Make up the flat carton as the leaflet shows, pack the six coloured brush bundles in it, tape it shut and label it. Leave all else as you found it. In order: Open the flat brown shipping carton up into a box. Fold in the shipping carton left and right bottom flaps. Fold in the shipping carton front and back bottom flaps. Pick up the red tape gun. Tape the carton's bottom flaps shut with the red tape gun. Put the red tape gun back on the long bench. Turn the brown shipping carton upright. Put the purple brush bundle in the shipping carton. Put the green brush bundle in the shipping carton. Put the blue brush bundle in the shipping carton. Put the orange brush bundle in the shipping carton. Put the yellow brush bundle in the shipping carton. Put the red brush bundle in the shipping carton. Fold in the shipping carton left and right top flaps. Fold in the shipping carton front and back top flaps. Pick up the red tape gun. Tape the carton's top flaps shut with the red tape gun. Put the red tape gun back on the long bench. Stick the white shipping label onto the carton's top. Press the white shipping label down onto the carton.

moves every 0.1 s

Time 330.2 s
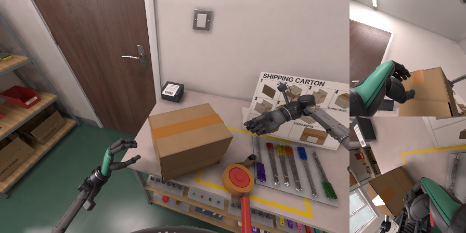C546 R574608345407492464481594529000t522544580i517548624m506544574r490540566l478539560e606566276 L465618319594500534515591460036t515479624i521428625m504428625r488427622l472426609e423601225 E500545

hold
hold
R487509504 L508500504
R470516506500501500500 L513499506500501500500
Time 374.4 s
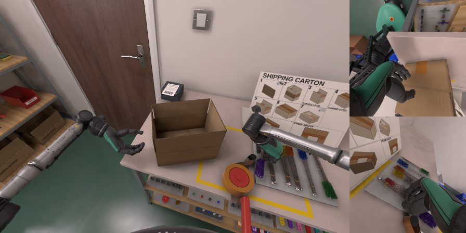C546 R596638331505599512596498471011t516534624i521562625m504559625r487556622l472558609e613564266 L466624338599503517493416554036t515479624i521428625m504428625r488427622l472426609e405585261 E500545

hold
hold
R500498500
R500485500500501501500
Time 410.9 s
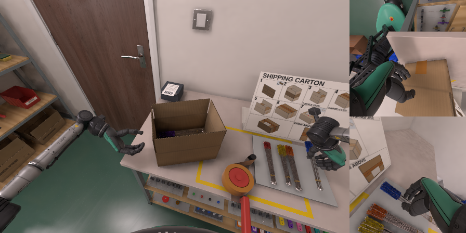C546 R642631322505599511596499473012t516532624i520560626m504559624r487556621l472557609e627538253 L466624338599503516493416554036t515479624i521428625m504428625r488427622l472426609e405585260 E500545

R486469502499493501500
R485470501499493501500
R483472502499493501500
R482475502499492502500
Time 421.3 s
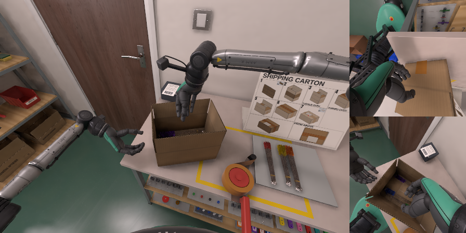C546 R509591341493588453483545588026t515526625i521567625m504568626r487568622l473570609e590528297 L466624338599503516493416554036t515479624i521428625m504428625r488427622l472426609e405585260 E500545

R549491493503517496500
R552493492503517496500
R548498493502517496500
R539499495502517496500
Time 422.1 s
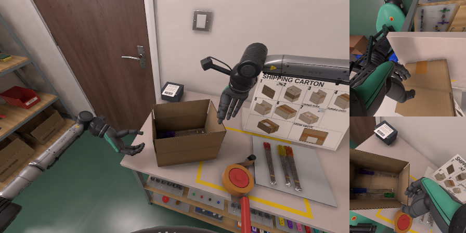C546 R543590337483593467533537587027t515526625i521568625m504568626r487569622l473571609e612525280 L466625338599503516493416554036t515479624i521428625m504428625r488427622l472426609e406585261 E500545

R528502495503517496500
R527503495502516496500
R527504495502516495500
R528504496503517495500e508499488
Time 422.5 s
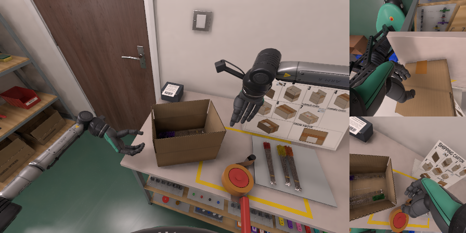C546 R555592336482595475555531578027t515526625i521568625m504568626r487569622l473571609e616526275 L466625338599503516493416554036t515479624i521428625m504428625r488427622l472426609e405585261 E500545

R527504495503517496500
R527505494502517496500
R528506494502517495500
R529507495502517495500
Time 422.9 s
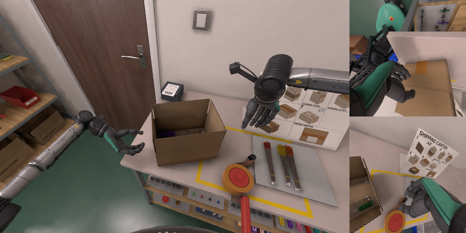C546 R566594334482597483574524562027t515526625i521568625m504568626r487569622l473571609e619526270 L466624338599503516493416554036t515479624i521428625m504428625r488427622l472426609e405585261 E500545

R529507496503517496500
R530508496503517496500
R533510495502517495500
R537511495502517495500
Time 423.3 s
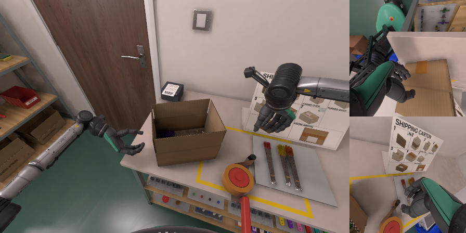C546 R579597332485598491589517543027t515526625i521568625m504568626r487569622l473571609e622528265 L466624338599503516493416554036t515479624i521428625m504428625r488427622l472426609e405585261 E500545

R539512495503517496500
R541514494503517496500
R541515494503517495500
R541516493503517495500
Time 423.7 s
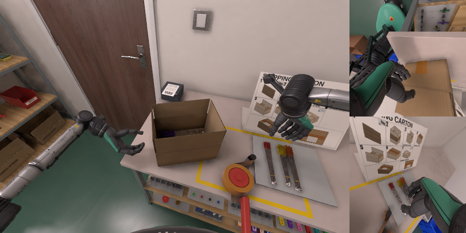C546 R596603330490599498597510520027t515526625i521568625m504568626r487569622l473571609e625531259 L466624338599503516493416554036t515479624i521428625m504428625r488427622l472426609e405585261 E500545

R540518493503517496500
R538520494503517496500
R536521495502517495500e500501501
R533521495502517495500
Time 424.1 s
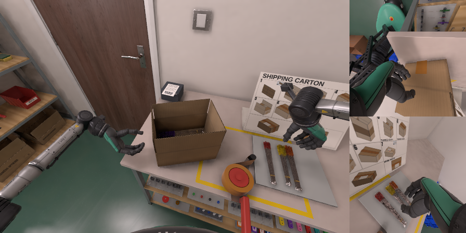C546 R613611328496600504600504496027t515526625i521568625m504568626r487569622l473571609e626533256 L466624338599503516493416554036t515479624i521428625m504428625r488427622l472426609e405585261 E500545

R528520496503516496500
R524521496503514497500
R521522497502510497500
R519524498501506498500
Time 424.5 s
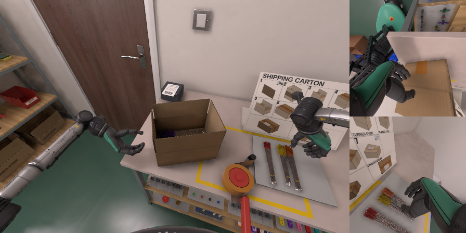C546 R624620327502600508597500476027t515526625i521568625m504568626r487569622l473571609e625534258 L466624338599503516493416554036t515479624i521428625m504428625r488427622l472426609e405585261 E500545

R517525498500504499500
R516525497500503499500
R513525497501503499500
R510524498501503499500
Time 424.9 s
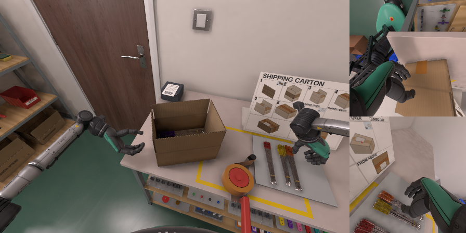C546 R630631326504600508596499471027t515526625i521568625m504568626r487569622l473571609e624537261 L466624338599503517493416554036t515479624i521428625m504428625r488427622l472426609e405585261 E500545

R505516499
R502506499
hold
hold
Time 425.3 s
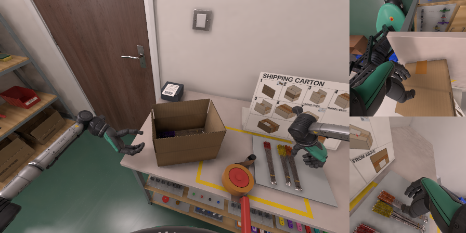C546 R632635325504600508595498470027t515526625i521568625m504568626r487569622l473571609e623539262 L466624338599503516493416554036t515479624i521428625m504428625r488427622l472426609e405585261 E500545

hold
R500507500
R501515500
R501517499
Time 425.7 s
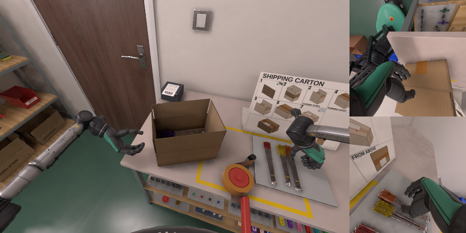C546 R632639325504600508595498470027t515526625i521568625m504568626r487569622l473571609e623540264 L466624338599503516493416554036t515479624i521428625m504428625r488427622l472426609e405585261 E500545

R500513499
R500509499
R500506499
R501505500
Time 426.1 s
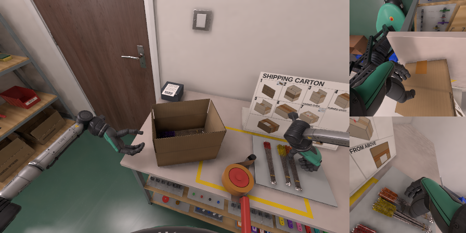C546 R632643325504600508595498470027t515526625i521568625m504568626r487569622l473571609e622541265 L466624338599503516493416554036t515479624i521428625m504428625r488427622l472426609e405585261 E500545

R501505500
R501505499
R501504499
R501505499
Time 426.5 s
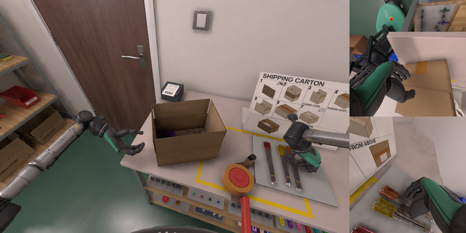C546 R633645325504600508595498470028t515525625i521568625m504568626r487569622l473571609e621542266 L466624338599503516493416554036t515479624i521428625m504428625r488427622l472426609e405585261 E500545

R501504500
R501502500
hold
Rm500501500
hold
Rt500504500i500497500m500497500r500497500l500497500
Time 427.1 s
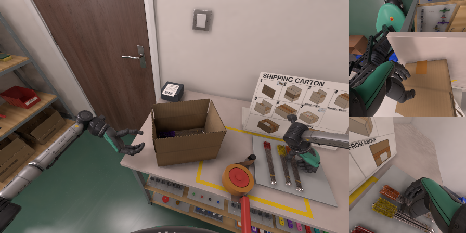C546 R633645325504600508595498470027t515525625i521568625m504568625r487569622l473571609e621543266 L466624338599503516493416554036t515479624i521428625m504428625r488427622l472426609e405585261 E500545

Rt500506500i500495500m500495500r500495500l500495500
Ri500495500r500495500
Rt500507499i500495500m500495500r500495500l500495500
Rt500506499i500494500m500495500r500495500l500496500
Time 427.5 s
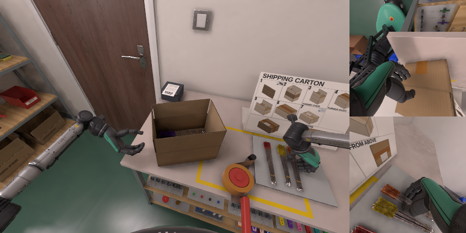C546 R633645325504600508595498470019t515529625i521563626m504563625r487563622l473566609e621543266 L466624338599503516493416554036t515479624i521428625m504428625r488427622l472426609e405585261 E500545

Rt500501500i500499500m500495500r500495500l500496500
Rt501508498i500497499m500500499r500496500l500495500
R500501500t501515496i500494498m500499499r500498499
R500498500t502521493i500491497m500498498r500498499
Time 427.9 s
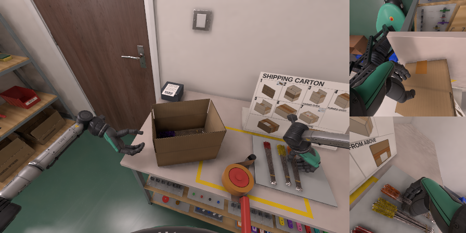C546 R633645325504600508595498470017t515530625i521562626m504562625r487560622l473560609e621543266 L466624338599503516493416554036t515479624i521428625m504428625r488427622l472426609e405585261 E500545

R500495500t502519494r500497499
R500491500t501519494i499489496m500495498l500499500
R500488500t501518494
R500486500r501497499
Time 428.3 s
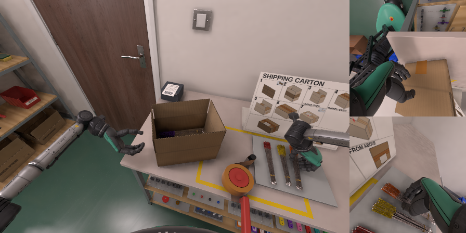C546 R633642325504600508595498470016t516531624i521563626m504562625r487560622l473559609e622541265 L466624338599503516493416554036t515479624i521428625m504428625r488427622l472426609e405585261 E500545

R501484499t500518494m500496499r501497499
R500482500e504491494
R500482500
R500488501
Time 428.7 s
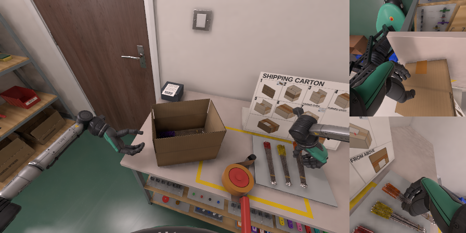C546 R633635325504600508595498470016t516531624i521563626m504562625r488560622l473559609e624538262 L466624338599503516493416554036t515479624i521428625m504428625r488427622l472426609e405585261 E500545

hold
R500499500
hold
R499498500500501500500
R496488500501502500500
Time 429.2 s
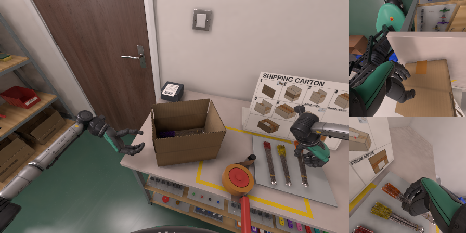C546 R633634325505600508595498469016t516531624i521563626m504562625r488560622l473559609e624538262 L466624338599503516493416554036t515479624i521428625m504428625r488427622l472426609e405585261 E500545

R492476501501503501500
R489470502501503501500
R487470502500503501500
R485471503500504500500
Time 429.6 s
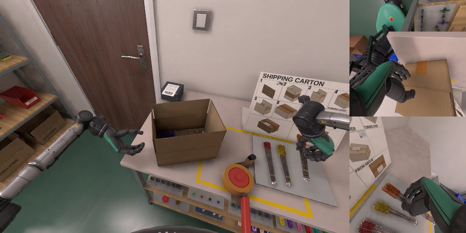C546 R628622326504599509594500465016t516531624i521563626m504562625r488560622l473559609e625535259 L466624338599503516493416554036t515479624i521428625m504428625r488427622l472426609e405585261 E500545

R482472504501505501500t499518494
R479473505502507502500
R476473505502510502500
R471472506502512502500
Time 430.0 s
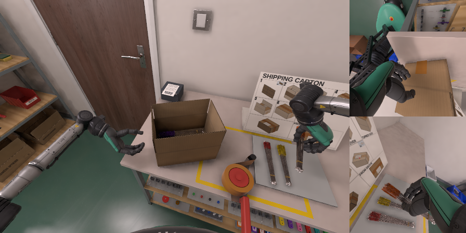C546 R619610328503599512589503454016t515531624i521562626m504562625r488560622l473559609e625533260 L466624338599503516493416554036t515479624i521428625m504428625r488427622l472426609e405585261 E500545

R466471507503512502500
R462471508503512503500e491490519
R459472508502513503500
R458474509502513503500
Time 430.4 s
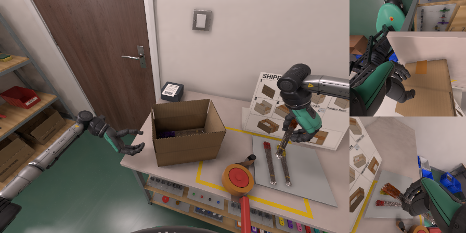C546 R603599331502599515579508439016t515531624i521562626m504562625r488560622l473559609e621530267 L466624338599503516493416554036t515479624i521428625m504428625r488427622l472426609e405585261 E500545

R458478509503513503500
R457482509503513503500
R456486508503512503500e482490526
R455488508502512502500e477481525
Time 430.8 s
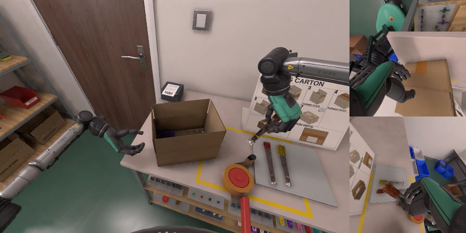C546 R584591335502598520566514426016t515531624i521562626m504562625r488560622l473559609e615527277 L466624338599503516494416554036t515479624i521428625m504428625r488427622l472426609e405585261 E500545

R454487508503512502500e475479525
R452488510503512503500e473482524
R452490510503512503500e472486523
R453492510503512503500
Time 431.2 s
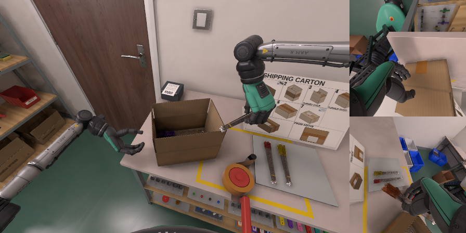C546 R565586339503597523552518416015t515531624i521562626m504562625r488560622l473559609e604519287 L466624338599503517493416554036t515479624i521428625m504428625r488427622l472426609e405585260 E500545

R454494509503512503500t498517495
R456497507503512503500
R459498506503511503500
R462499506502509502500e475500514
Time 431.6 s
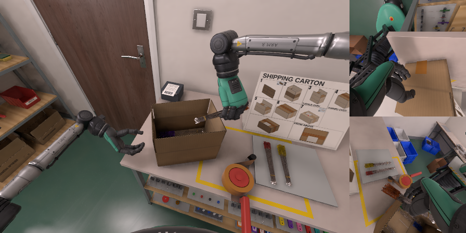C546 R547585342504596526536523410016t514531625i521562625m504561625r488560622l473559609e593519295 L466624338599503516493416554036t515479624i521428625m504428625r488427622l472426609e405585261 E500545

R463501507502506502500
R464503507502505502500
R466504506501505502500t500518494i500490497r500496498
R467505506501505501500
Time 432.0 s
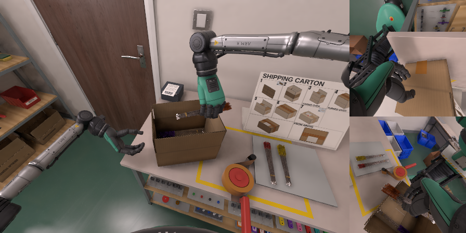C546 R532587345504596527528525408016t514531625i521562625m504561625r487560622l473559609e581520300 L466624338599503516493416554036t515479624i521428625m504428625r488427622l472426609e405585261 E500545

R467507507502504501500
R468508506502504501500
R471507504501504501500
R482504502501503501500
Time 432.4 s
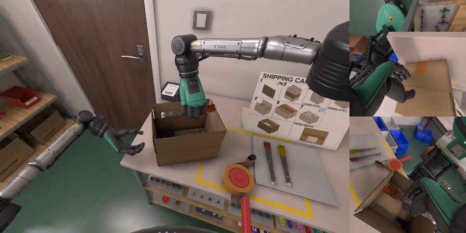C546 R520590347505596529523527406016t514531625i521562625m504561625r487560622l473559609e570523303 L466624338599503516493416554036t515479624i521428625m504428625r488427622l472426609e405585261 E500545

hold
hold
hold
hold
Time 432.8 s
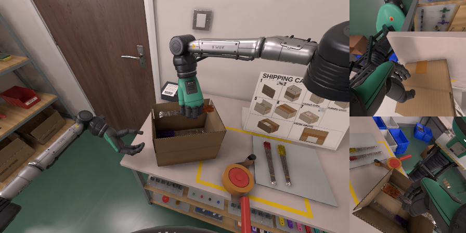C546 R519590347505595529522528406016t514531625i521562625m504561625r487560622l473559609e569524304 L466624338599503516494416554036t515479624i521428625m504428625r488427622l472426609e405585261 E500545

R500513500
R500527501
R500536500
R500536500
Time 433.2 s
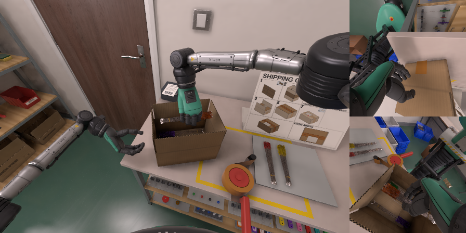C546 R519601347505596529522527406016t514531625i521562625m504561625r487560622l473559609e568528304 L466624338599503517493416554036t515479624i521428625m504428625r488427622l472426609e405585261 E500545

R500537500
R500537500
R500538499e492516501
R499538499
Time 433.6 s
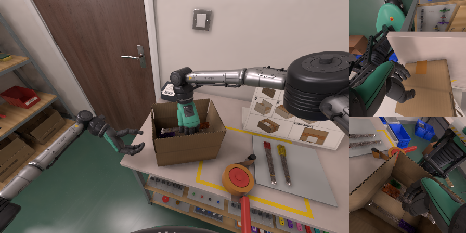C546 R519617347505596529522527406016t514531625i521562625m504561625r487560622l473559609e565535305 L466624338599503517494416554036t515479624i521428625m504428625r488427622l472426609e405585261 E500545

R499539499
R499538499
R500536499
R500533500
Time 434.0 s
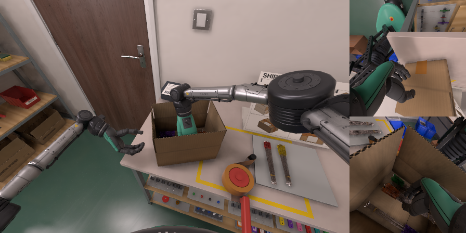C546 R519633347505596529522527406016t514531625i521562625m504561625r487560622l473559609e561544304 L466624338599503517493416554036t515479624i521428625m504428625r488427622l472426609e405585260 E500545

R501528499
R501521499
R500515499
R500510499
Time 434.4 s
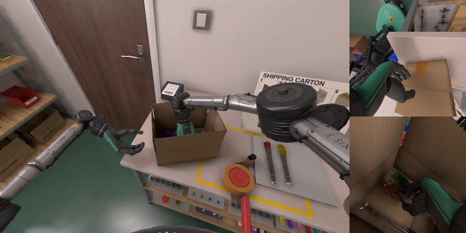C546 R519641347505596529522527406016t514531625i521562625m504561625r487560622l473559609e557550303 L466624338599503516493416554036t515479624i521428625m504428625r488427622l472426609e405585260 E500545

R500507499
R500504499
hold
Rt501518494r501497499
hold
